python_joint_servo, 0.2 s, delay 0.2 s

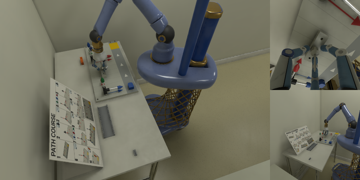R joints 24 39 41 116 -41 40 -157, 471 61 65, 1 -1 -100, -93 -36 -1, 36, tips 0 -25 147, 23 13 147, -22 13 147. Torso joints 563. Base. Camera 171 920 868, 5 -64 -77, -100 -7 -1
arm.servo_j([0.416, 0.682, 0.707, 2.019, -0.719, 0.691, -2.749])
arm.gripper.move(0.036)
arm.move_thumb(0.000, -0.025, 0.147)
arm.move_index(0.023, 0.013, 0.147)
arm.move_middle(-0.022, 0.013, 0.147)
torso.move(0.563)
base.move(0.000, 0.000, 0.000)

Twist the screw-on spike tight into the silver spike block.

arm.servo_j([0.417, 0.682, 0.706, 2.018, -0.716, 0.690, -2.747])
arm.gripper.move(0.027)
arm.move_thumb(0.000, -0.019, 0.147)
arm.move_index(0.019, 0.011, 0.147)
arm.move_middle(-0.018, 0.011, 0.147)
